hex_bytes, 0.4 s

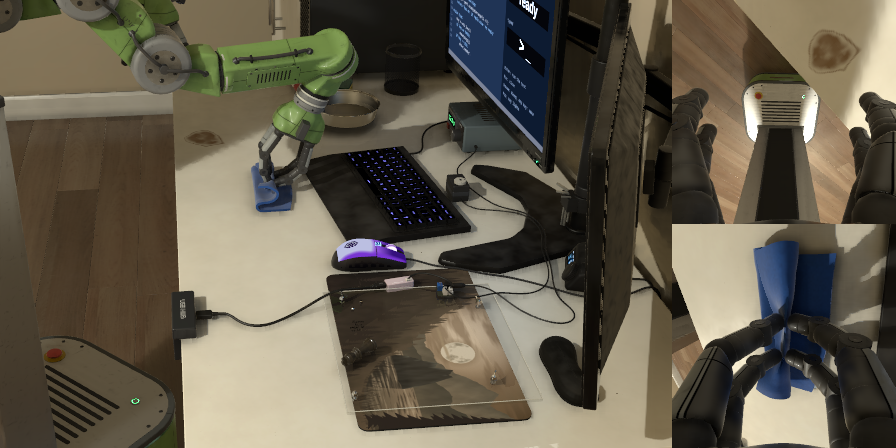R -99 832 1627, -42 91 -6, 90 42 12, 1, tips 18 -6 148, 18 11 147, -18 8 146, -18 -10 148. L -341 712 1862, 0 100 0, 81 0 -59, 126, tips 18 74 147, 18 -74 147, -18 -74 147, -18 74 147. Camera 1605, 1 50 87, 100 -2 0

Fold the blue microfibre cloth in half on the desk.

7F480C7D2800800800A8E80062C8328009BF8428009C484C80064884E800800800800800800000800800800800800800800800800800800800
